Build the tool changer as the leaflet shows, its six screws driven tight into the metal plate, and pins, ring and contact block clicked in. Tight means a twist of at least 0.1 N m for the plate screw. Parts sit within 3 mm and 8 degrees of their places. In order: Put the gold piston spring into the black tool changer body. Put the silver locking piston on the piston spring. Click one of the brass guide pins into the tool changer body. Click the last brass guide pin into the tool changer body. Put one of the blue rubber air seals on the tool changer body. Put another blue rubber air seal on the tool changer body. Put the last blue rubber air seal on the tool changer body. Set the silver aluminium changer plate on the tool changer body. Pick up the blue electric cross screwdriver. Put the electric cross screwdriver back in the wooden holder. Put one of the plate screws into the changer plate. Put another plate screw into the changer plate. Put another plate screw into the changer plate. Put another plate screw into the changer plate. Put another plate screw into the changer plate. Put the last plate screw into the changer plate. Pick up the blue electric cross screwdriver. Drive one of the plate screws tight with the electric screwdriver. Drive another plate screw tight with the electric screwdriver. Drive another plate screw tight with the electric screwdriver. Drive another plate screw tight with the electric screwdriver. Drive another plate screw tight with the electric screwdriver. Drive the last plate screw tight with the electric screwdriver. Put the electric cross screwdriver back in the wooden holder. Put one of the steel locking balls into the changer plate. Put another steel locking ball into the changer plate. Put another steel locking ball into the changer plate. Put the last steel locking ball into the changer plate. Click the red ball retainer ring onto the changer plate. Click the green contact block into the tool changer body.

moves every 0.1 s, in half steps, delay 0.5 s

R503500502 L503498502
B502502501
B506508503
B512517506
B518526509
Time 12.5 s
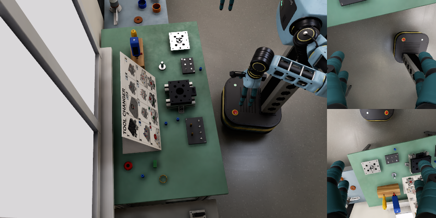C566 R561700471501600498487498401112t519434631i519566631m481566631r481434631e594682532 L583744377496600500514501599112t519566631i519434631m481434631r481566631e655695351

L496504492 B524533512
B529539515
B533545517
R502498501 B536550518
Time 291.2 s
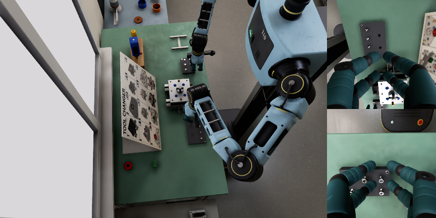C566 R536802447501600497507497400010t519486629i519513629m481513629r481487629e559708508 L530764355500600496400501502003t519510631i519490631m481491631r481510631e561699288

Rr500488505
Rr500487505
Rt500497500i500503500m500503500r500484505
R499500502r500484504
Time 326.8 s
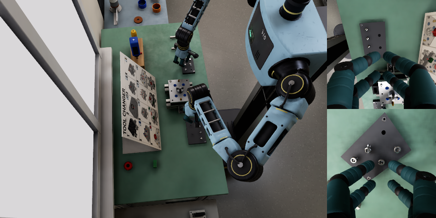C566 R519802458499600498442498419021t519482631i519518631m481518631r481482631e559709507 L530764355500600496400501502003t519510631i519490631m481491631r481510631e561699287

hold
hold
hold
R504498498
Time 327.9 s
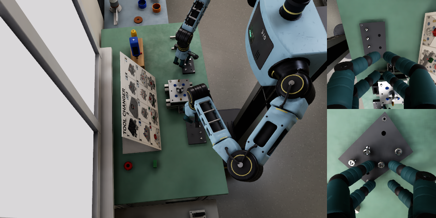C566 R519803458499600498442498419020t519482631i519518631m481518631r481482631e559709507 L530764355500600496400501502003t519510631i519490631m481491631r481510631e561699287

Rt500506500i500495500m500496500r500504500
Rt500501500i500499500m500496501r500504501
Rm500496500r500504500
Ri500500499m500495500r500505500
Rt500500499m500495500r500506500
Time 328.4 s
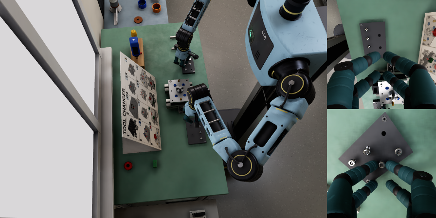C566 R519803458499600498442498419009t519488632i519514631m481514631r481486631e559709507 L530764355500600496400501502003t519510631i519490631m481491631r481510631e561699287

Rm500495500
Rt500504499i500496499m500498499r500502499
Rt500505499i500493498m500496498r500503498
hold
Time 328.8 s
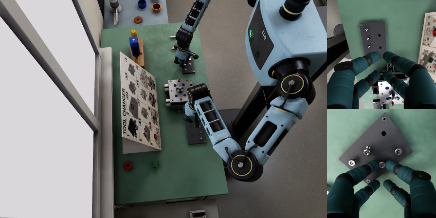C566 R519803458499600498442498419009t519489632i519514632m481510631r481491631e559709507 L530764355500600496400501502003t519510631i519490631m481491631r481510631e561699287

R503496500r500504498
R503494500t500504498
R503488500
R503484500
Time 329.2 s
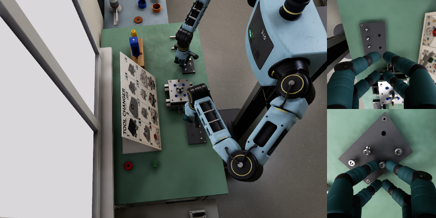C566 R519803458499600498442498419007t519490631i519513631m481507631r481493631e559709507 L530764355500600496400501502003t519510631i519490631m481491631r481510631e561699287

R500480500
R500480500
R500482500
R503486500
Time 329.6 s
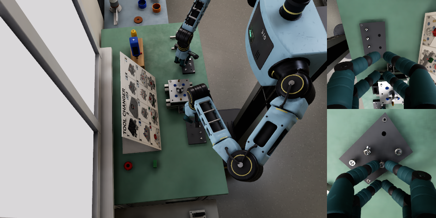C566 R519803458499600498442498419007t519490631i519513631m481507631r481494631e560709507 L530764355500600496400501502003t519510631i519490631m481491631r481510631e561699287

R503490500
hold
R502496501
hold
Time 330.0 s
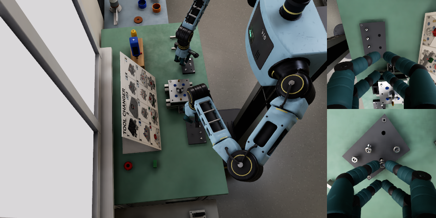C566 R519799458499600498442498419007t519490631i519513631m481507631r481494631e560708509 L530764355500600496400501502003t519510631i519490631m481491631r481510631e561699287

hold
hold
R501490498
R501480496
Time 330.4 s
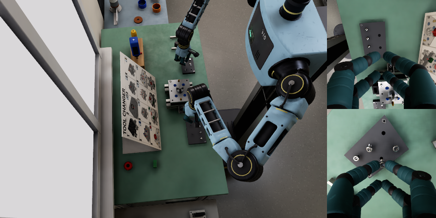C566 R519798458499600498442498419007t519490631i519513631m481507631r481494631e560707509 L530764355500600496400501502003t519510631i519490631m481491631r481510631e561699287

R500460490
R498444486e491476508
R495428484498500499500
R493422482
R490426470
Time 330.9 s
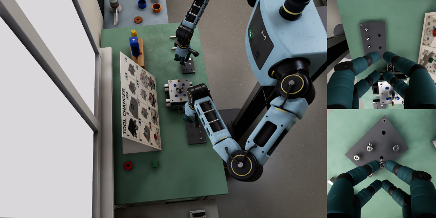C566 R519797458499600498442498419007t519490631i519513631m481507631r481494631e560706509 L530764355500600496400501502003t519510631i519490631m481491631r481510631e561699287

R486436459498500499500
R480456443
R476476432498500499500
R470490423498500499500
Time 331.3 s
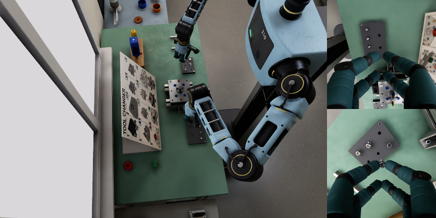C566 R518786455499600497442497419007t519490631i519513631m481507631r481494631e559702511 L530764355501600496400501502003t519510631i519490631m481491631r481510631e561699288

R470496420497500500500
R469498417497500500500
R471500418497500500500
R473500420
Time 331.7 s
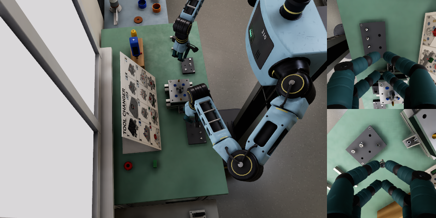C566 R515777447500600496442497419006t519490631i519513631m481507631r481494631e554703508 L530764355500600496400501502003t519510631i519490631m481491631r481510631e561699288

R473500422
R470502423497500500500
R468504423
R470512427
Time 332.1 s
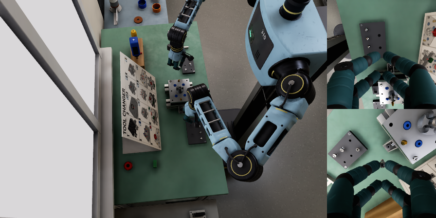C566 R509777433501600495441496419006t519490631i519513631m481507631r481494631e547709497 L530764355500600496400501502003t519510631i519490631m481491631r481510631e561699288

R478520436
R485528454
R490530470
R496526485
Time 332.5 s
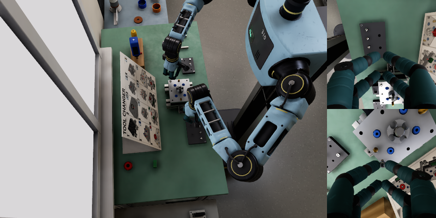C566 R503778419501600494441496419006t519490631i519513631m481507631r481494631e540713485 L530764355500600496400501502003t519510631i519490631m481491631r481510631e561699288

R500518493
R503510500t500503499i500493497
hold
hold
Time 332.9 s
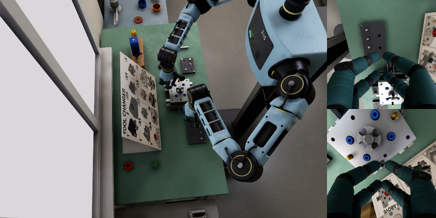C566 R499782410501600494442496419006t519490631i519513631m481507631r481494631e538715475 L530764355500600496400501502003t519510631i519490631m481491631r481510631e561699288

hold
hold
hold
hold
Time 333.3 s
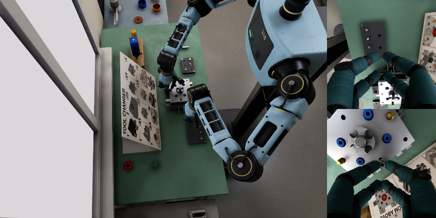C566 R499785409501600494442496419006t519490631i519513631m481507631r481494631e538716474 L530764355500600496400501502003t519510631i519490631m481491631r481510631e561699287

hold
hold
R505500504
R506502505
hold
R505502504
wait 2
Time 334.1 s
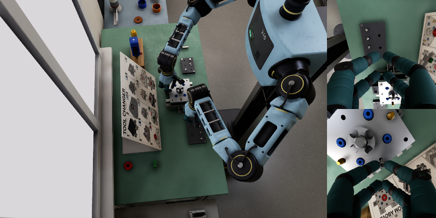C566 R499785409501600494442495419006t519490631i519512631m481507631r481494631e538716474 L530764355500600496400501502003t519510631i519490631m481491631r481510631e561699287

hold
hold
R503500500
hold
hold
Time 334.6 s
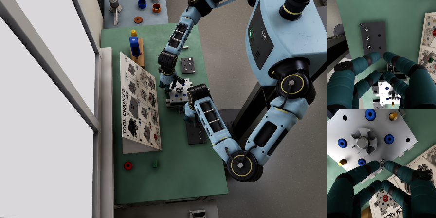C566 R500785409501600494442495419006t519490631i519512631m481507631r481494631e538717474 L530764355500600496400501502003t519510631i519490631m481491631r481510631e561699287

R503500500
R503504500
R503506500
R503508500
R503508500
R502508501
Re496496499
hold
R503500502
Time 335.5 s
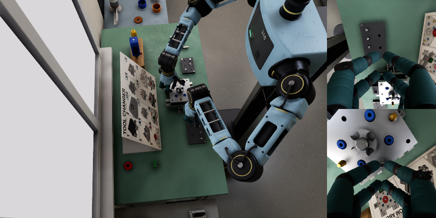C566 R500786409501600494441495419006t519490631i519512631m481507631r481494631e539717474 L530764355500600496400501502003t519510631i519490631m481491631r481510631e561699287

hold
hold
Rt500503500i500495499m500497499r500503499
Rt500501500i500498500m500499500r500501500
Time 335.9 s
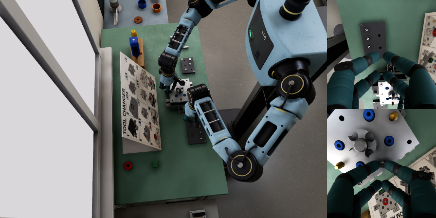C566 R500787409501600494442495419006t519490631i519513631m481507631r481494631e538717474 L530764355500600496400501502003t519510631i519490631m481491631r481510631e561699287

Rt500499500i500501500m500501500r500499500
Rt500496500i500502500m500503500r500497500
Rt500494500i500504500m500505500r500495500
Rt500494500i500507499m500509500r500491500
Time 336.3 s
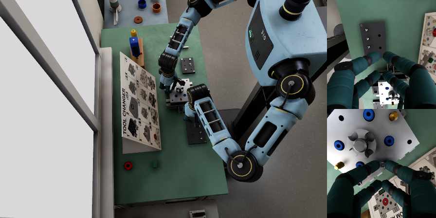C566 R500788409500600494441495419006t519490631i519513631m481507631r481494631e538717474 L530764355500600496400501502003t519510631i519490631m481491631r481510631e561699287

Ri500505499
Ri500500499
Ri500497500
Rr500498500
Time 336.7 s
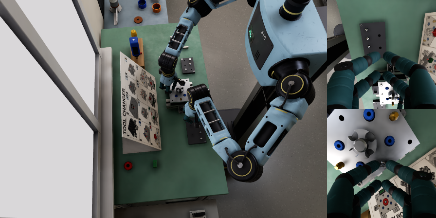C566 R500788409501600494441495419011t519488631i519515632m481508631r481492631e538717474 L530764355500600496400501502003t519510631i519490631m481491631r481510631e561699287

Rr500498500
hold
hold
R502488501
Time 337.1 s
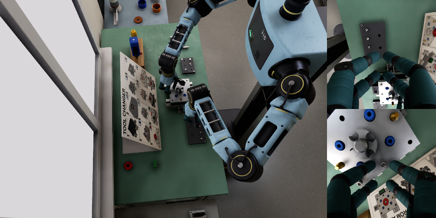C566 R500788409501600494442495419019t519483631i519518631m481517631r481484631e538717474 L530764355500600496400501502003t519510631i519490631m481491631r481510631e561699287

R504478505
R510460520
R518450539502500501500
R530460560
R537482578
R543500590503500500500
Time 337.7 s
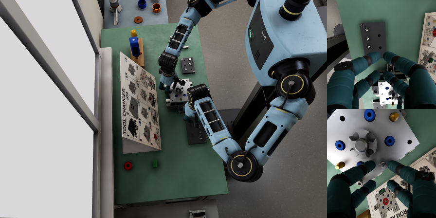C566 R500786409500600494442495419018t519483631i519517631m481517631r481483631e538716474 L530764355500600496400501502003t519510631i519490631m481491631r481510631e561699287

R547506595
R547508598504500501500
R545512596
R543528590
